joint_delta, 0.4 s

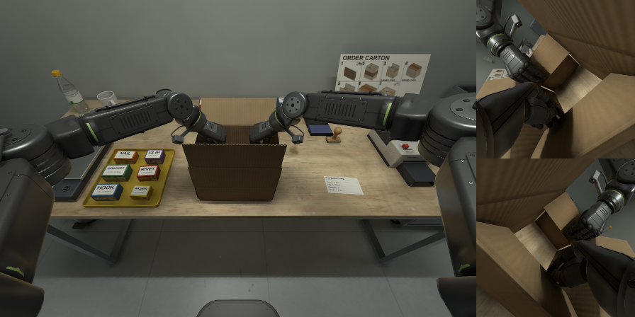R joints 97 31 -113 81 123 -43 -59, 575 -72 1025, 16 -5 -99, 1 100 -5, 0, tips 13 41 103, 19 46 106, 3 38 104, -11 38 102, -23 40 92. L joints 84 34 -93 82 106 -53 -52, 572 73 1026, 16 5 -99, -1 100 5, 0, tips 12 -52 98, 18 -40 104, 4 -35 102, -10 -38 102, -23 -40 92. Torso joints 813. Base. Head 0 49. Camera 133 0 1481, 66 0 -75, 0 -100 0

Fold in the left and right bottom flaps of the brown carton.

R511515548506531471488500t501503499i499495498m500500500r500500500l500500500 L520506534514538486501500t502509504i500500500m500495502r500498500l499499500 T503 B500500500 E500500
